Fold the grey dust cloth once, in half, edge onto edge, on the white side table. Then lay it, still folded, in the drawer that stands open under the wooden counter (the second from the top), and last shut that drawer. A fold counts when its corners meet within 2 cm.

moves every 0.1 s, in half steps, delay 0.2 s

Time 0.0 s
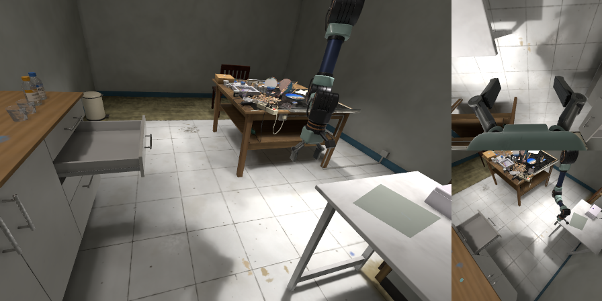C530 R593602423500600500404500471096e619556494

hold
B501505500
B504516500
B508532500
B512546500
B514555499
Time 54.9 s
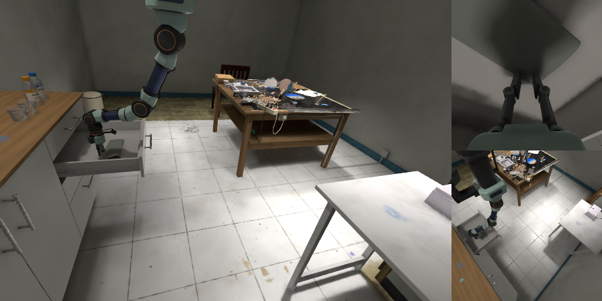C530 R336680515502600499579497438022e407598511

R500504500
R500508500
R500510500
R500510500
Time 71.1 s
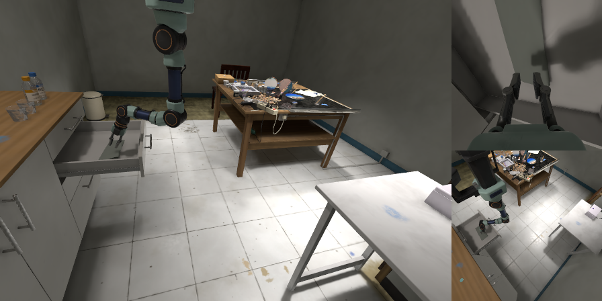C530 R352666525459591492591541507023e448605507

R511492506504480510500
hold
R499500501500498500500
hold
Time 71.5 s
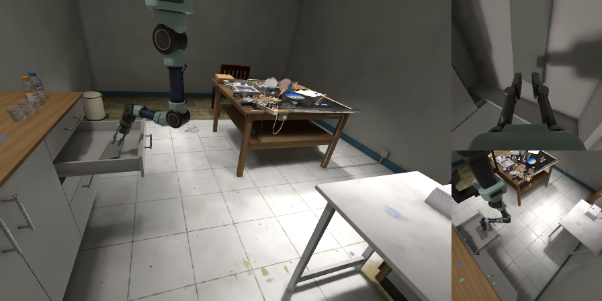C530 R355664526454588487584548525020e452605505

hold
R494510497503500486495
R489520497508500473490
R483522496510500466500
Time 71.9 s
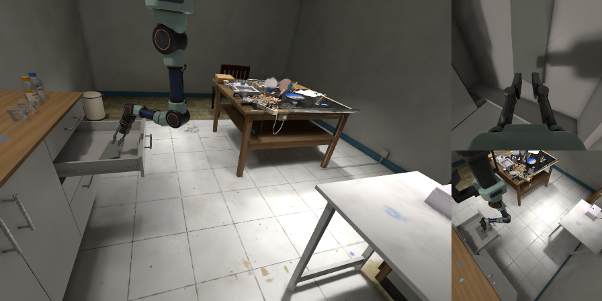C530 R355665526455588486584548525020e452605505

R489522497510500466495
R490522495510500466500
R489522497510500466495
R486522497510500466500
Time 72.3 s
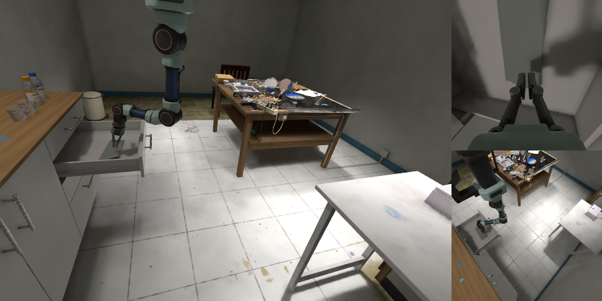C530 R353669526476597493593525528005e442606509

R487524498508500468500
R493526498507500478500
R497530500
R503536500
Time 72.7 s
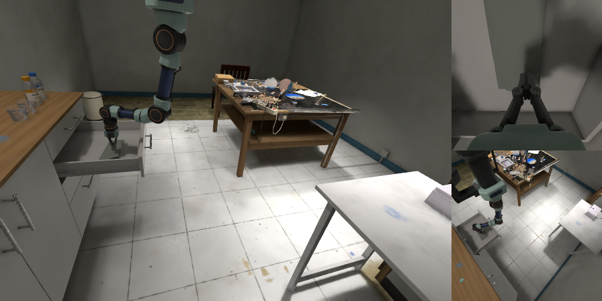C530 R350674525498600499596502529000e427604512

R500534500
R493520498
R489508494
R486500494
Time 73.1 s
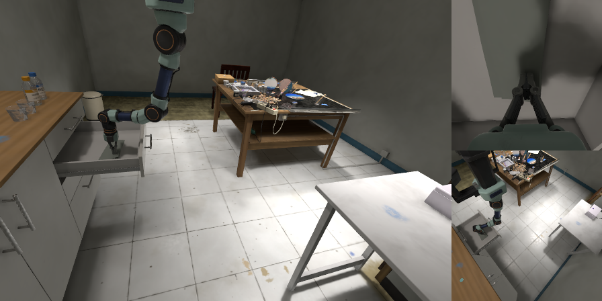C530 R350681525500600500596500529000e423603512

R487496495
R493480498
R499466499499500501500
R506462500498500510500
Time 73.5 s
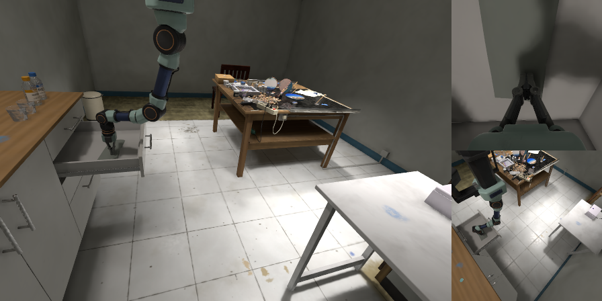C530 R347681524500600500596500529000e420602512

R511466503494500520500
R521470505490500528500
R521472508490500534500
R522472507490500536500
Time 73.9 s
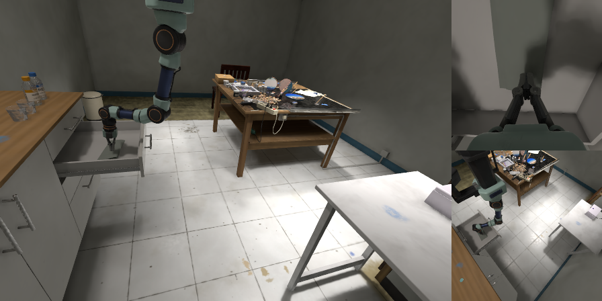C530 R349673524491600497595510529000e426604512

R521472505490500536500
R521472505488500538500
R520474506489500535500
R514482506492500524500
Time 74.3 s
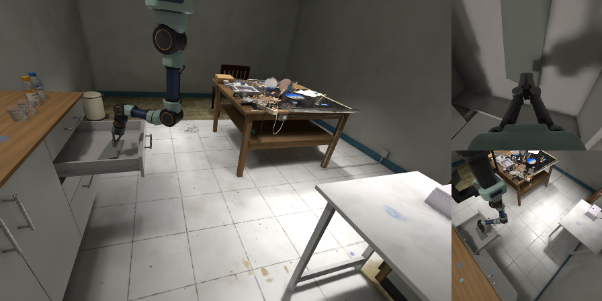C530 R353667525467594490590535527000e443606509

R506494503498500510500
hold
hold
R490502512506486500510
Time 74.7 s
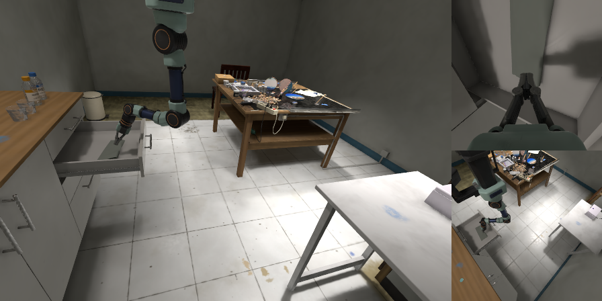C530 R355664526454588486584548525000e452605505

R479504525511474500508
R473504533514466501500
R477504532514466498503
R479504530514466498500
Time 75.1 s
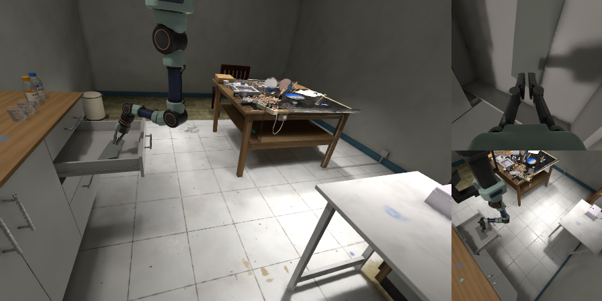C530 R352665530455588485580547538006e449605507

R476504530516466499505
R476506530514466501500
R476506530514466501500
R475504531516468499500
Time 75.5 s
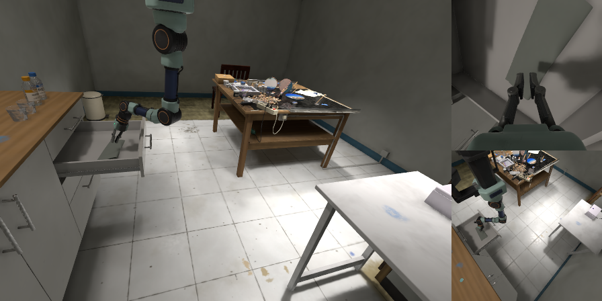C530 R348666536460590484568541561011e440605511

R476504533516466499505
R477504532516468499500
R477504532516466499500
R476504530516466499500
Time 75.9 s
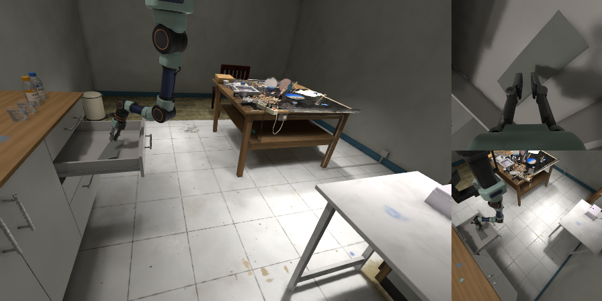C530 R343667542464592484551534579016e432604515

R476504530514466501505
R476506530514468501500
R476506530516468499503
R477504532516468499500
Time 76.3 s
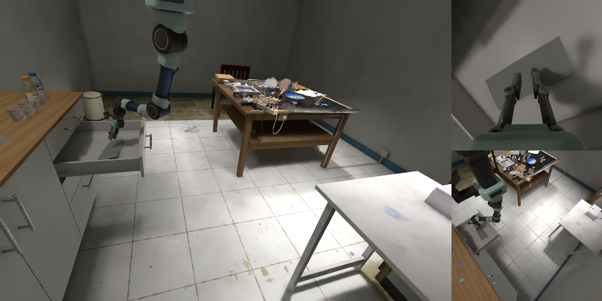C530 R338668549468593485529525592021e424602520

R477504532513466499500
R476504533514466501500
R475504531516466499505
R476504530516466499500
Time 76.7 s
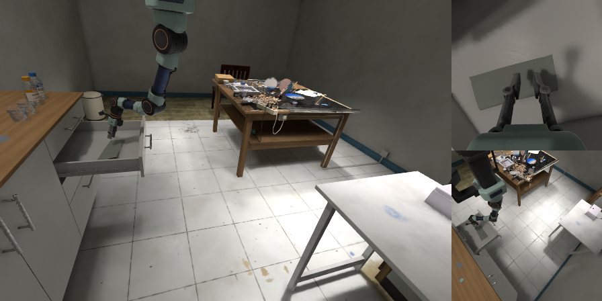C530 R333670555471595487506515599024e416599525

R478506529514468501500
R481516523511476500500
R484530512507486499500
R484542504504494499500
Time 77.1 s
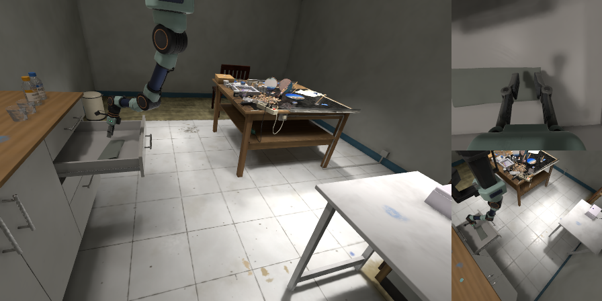C530 R328671562474596490483505598029e408595530

R487544501
R494528500
R499510499
hold
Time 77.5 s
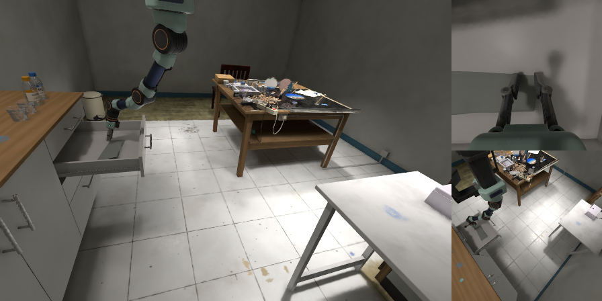C530 R325679562475596492478503598029e400590533

hold
hold
R501504501
R500510500
R500512500
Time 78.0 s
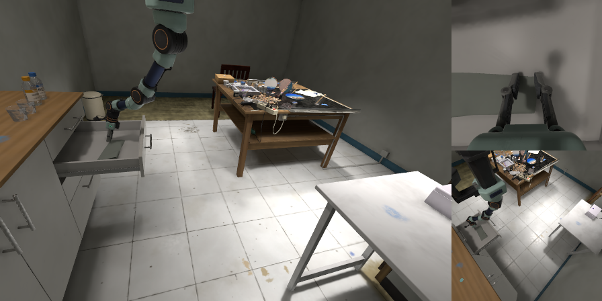C530 R325680562475596492478503598029e399589534

R500510500
R500510500
R500500500
hold
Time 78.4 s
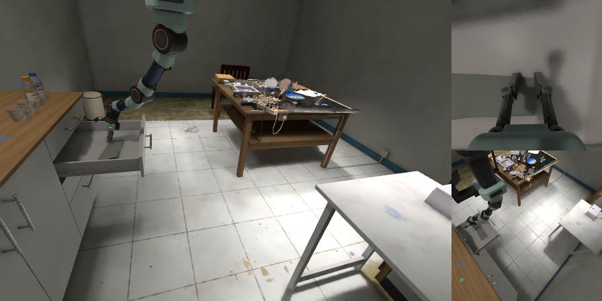C530 R325682562475596492478503598029e398588535

hold
hold
hold
hold
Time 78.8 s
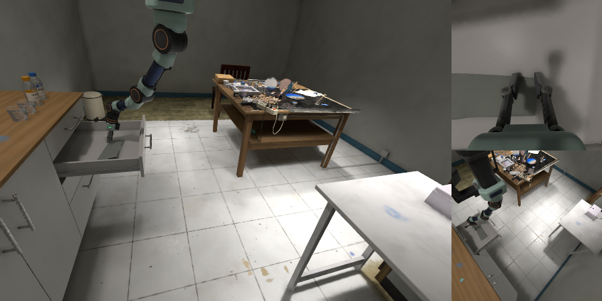C530 R325682562475596492478503598029e398588534

hold
R503502500
R503502500500500500497
R501502499
R502502496500500500492
R502502493
R502502493499500501496
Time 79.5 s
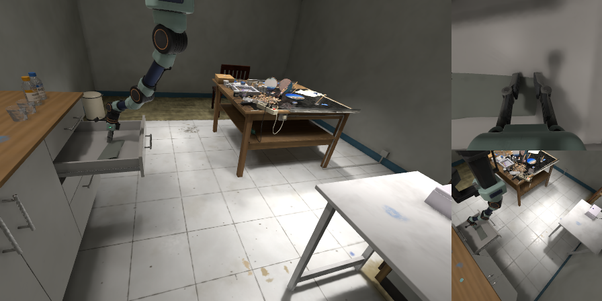C530 R325682562475596492478502598026e398588534

R502502493
hold
R502502496
hold
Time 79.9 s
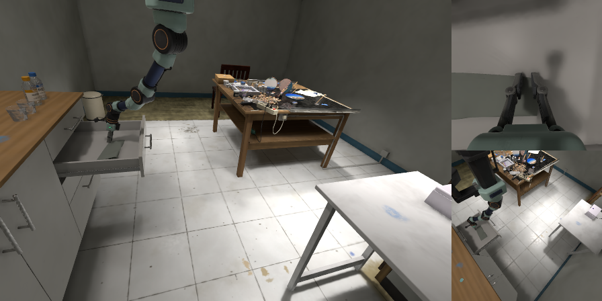C530 R325682561474596492479502598017e399589534

hold
R501500499
R501484499
R501466499
R504460496497506500500
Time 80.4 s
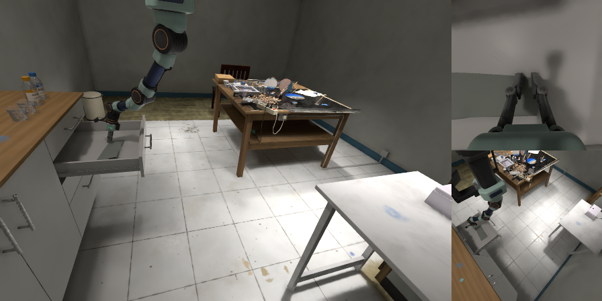C530 R326682561474596492478503598017e400590533

R510468493493514498500
R517476489489526500500
R522484488486534499500
R526490487484536501500
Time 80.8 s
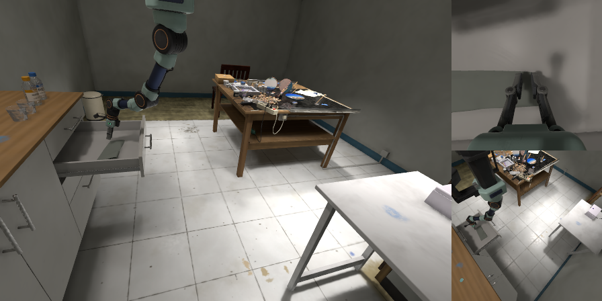C530 R327674560474596491485506599017e405593530

R525490488484536501500
R526488487484536501500
R525488485484536501500
R525488485483538499500
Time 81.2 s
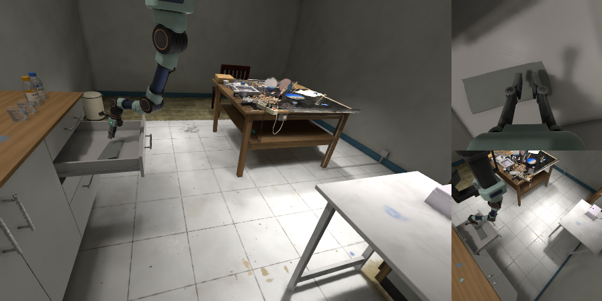C530 R332672558471595488511516598017e412598527

R525490485483538499500
R523490487484536501500
R526490487484536501500
R526490487484536501500
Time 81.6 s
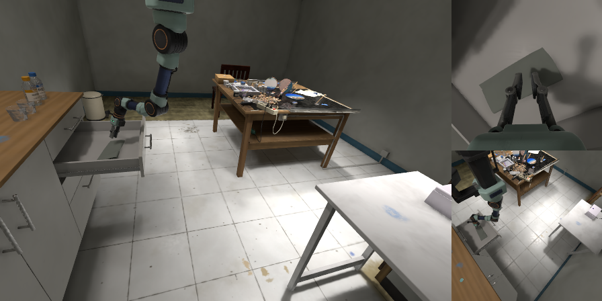C530 R337669555467593486536527589017e420601524

R525490488484536501500
R523488487484536501500
R525488485484536501500
R526490487484536501500
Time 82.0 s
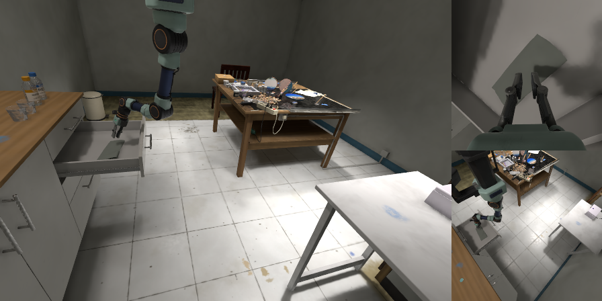C530 R343667552463591485558536573017e427603520

R526490487483536499500
R525490488483538499500
R523488487484536501500
R525488485484536501500
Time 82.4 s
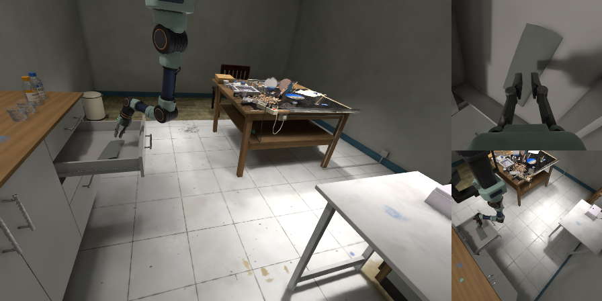C530 R348664549459590485574543551017e434605515

R525490488484534501500
R516496494490522501500
R504498499
hold
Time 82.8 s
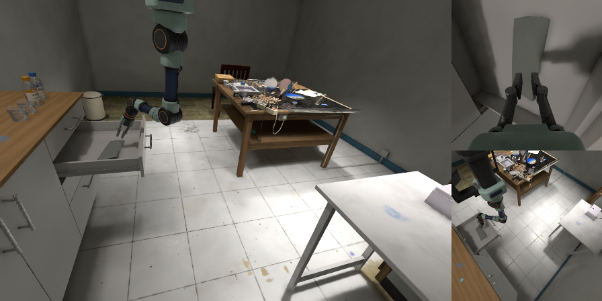C530 R353662547454588486584548526017e441605511

hold
R495512477503500486496
R492524456508502473492
R488528443510504469500
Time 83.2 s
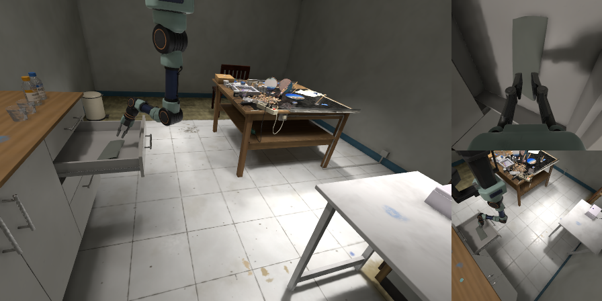C530 R353662546455588486585547525017e442606510

R491528443510504466500
R491528446510502466500
R488528446507502466492
R490528444507502466500
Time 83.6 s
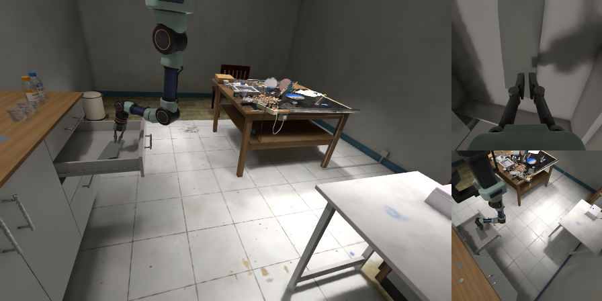C530 R351668535476597494594525525008e438605511

R491528449507502469500
R494530464505502479500
R498532486
R503536497500500497500
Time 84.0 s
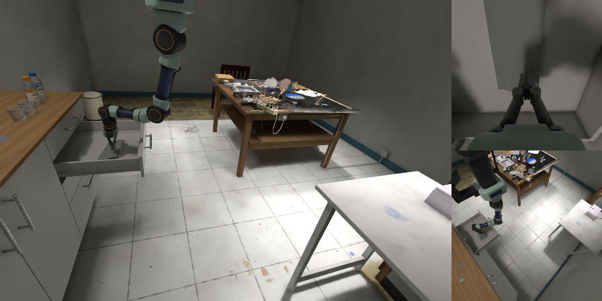C530 R349674524498600500597502525000e426604512

R499534499
R494520497
R493508498
R490500498
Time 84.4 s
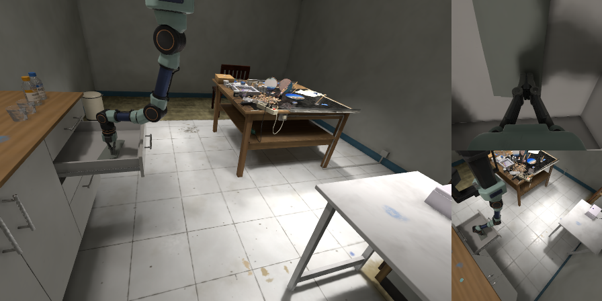C530 R349681523501600500597499524000e422603512

R490500498
R490500498
R490496498
R494480500
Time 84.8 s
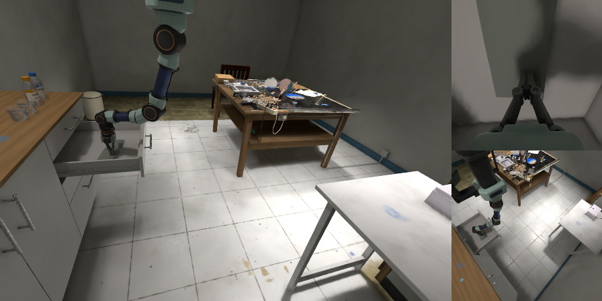C530 R347682523500600500597500524000e420602512

R500466500499500501500
R508462503497500511500
R514466506494498520500
R521470508492496527500
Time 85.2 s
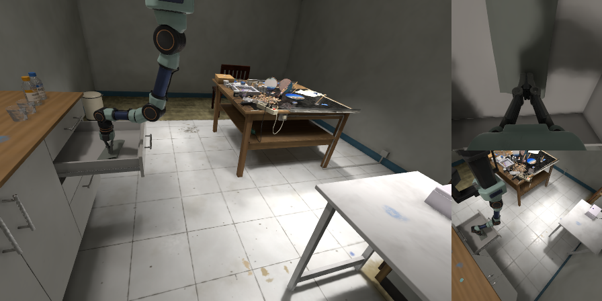C530 R346677523499600500597501524000e420602512

R524472508490496534500
R525474510490498536500
R528474510490498536500
R524472511491496538500
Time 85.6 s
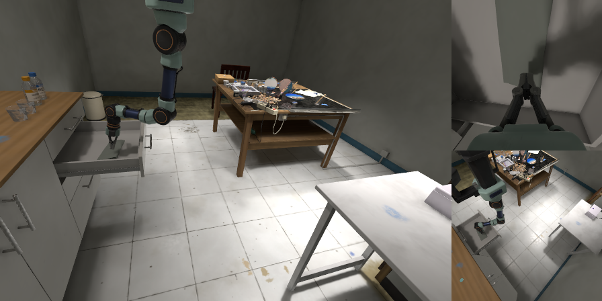C530 R350670524479597493594522526000e434605511

R524472511491496535500
R517482506495498524500
hold
R497500500500500503500
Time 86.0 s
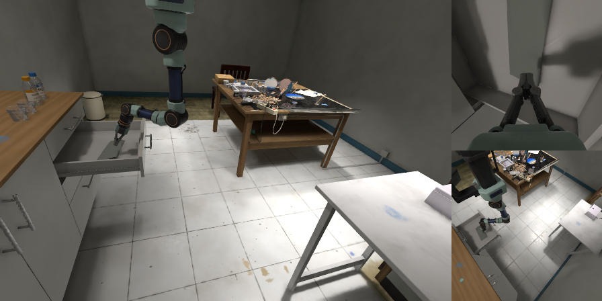C530 R355665526456589487585546525000e450605506

R499500501
R506494503
R529468517498500504500
R557440532497500508500
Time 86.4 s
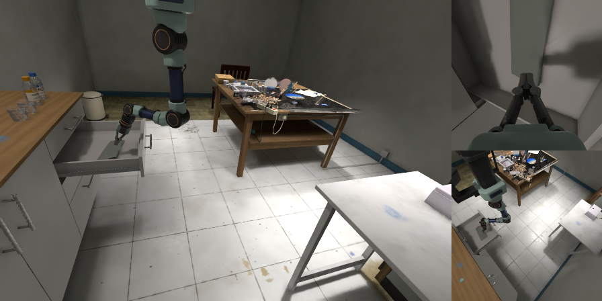C530 R355664526454588486584548525000e452605505

R575426540497500511500
R575428537497500511500
R581448520497500508500
R595470503498500504500
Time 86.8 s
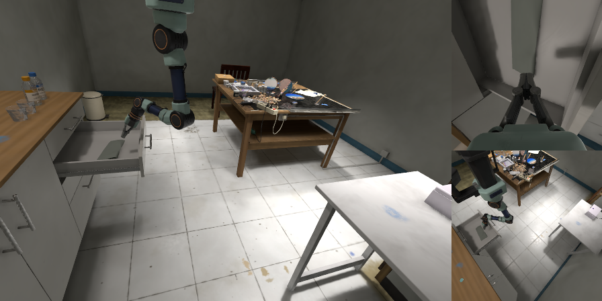C530 R367652533449585485581553524000e459604499

R607490483
R610500475500500500500
R610506472
R607510469
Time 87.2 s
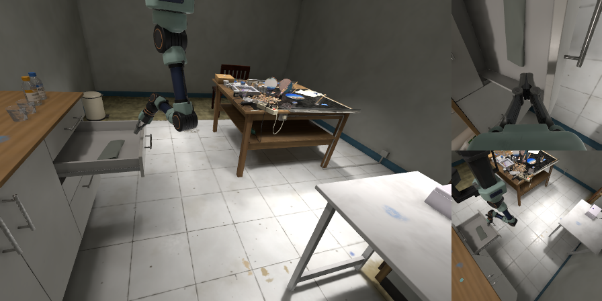C530 R387646533446582484579557524000e465600484

R580532475
R549556482
R523586490
R502600493
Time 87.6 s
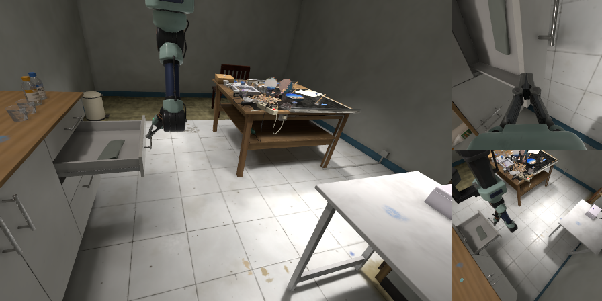C530 R406650527445582484579557523000e456592464

R483582494
R472554490
R464530487
R455512487
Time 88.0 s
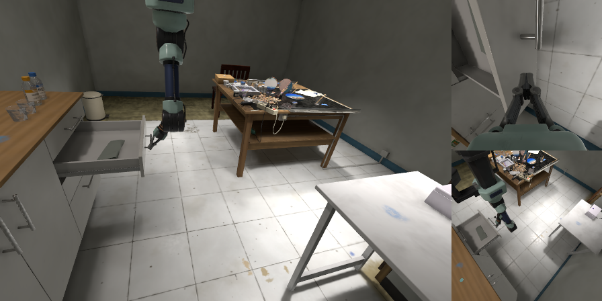C530 R405668526446582483579557524000e455594465

R443504485
R430500480500500506500
R405500473498500507500
R391498470497500508500
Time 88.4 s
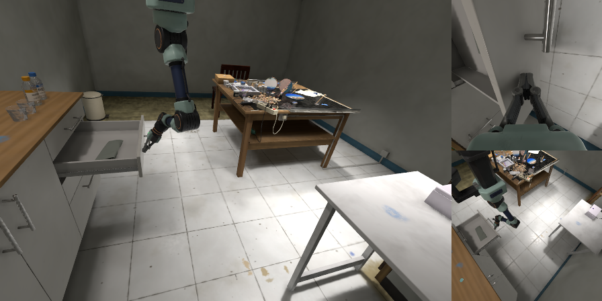C530 R396671523447583484580556524000e468595474

R385496467497500511500
R383496464497500511500
R383496464495500510500
R384496465497500508500
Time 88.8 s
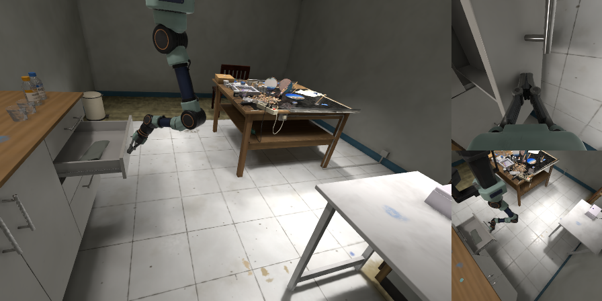C530 R374672516442580483576561523000e474599493

R384498465497500508500
R384498465497500508500
R384498465495500510500
R385496467497500508500
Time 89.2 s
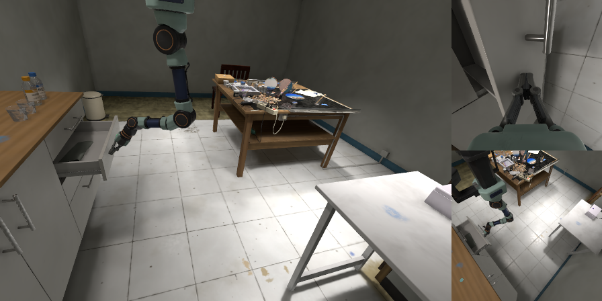C530 R351672509438576482573565522000e461604505

R387498468497498508500
R388496467497498508500
R402496470498500507500
R418498475
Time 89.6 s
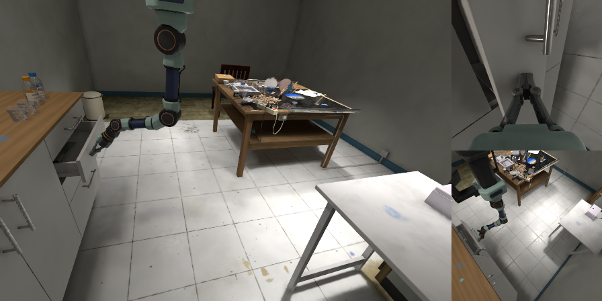C530 R328672502433572480569570521000e441606509

R433498480499500501500
R445498485
R466498490
R486498497
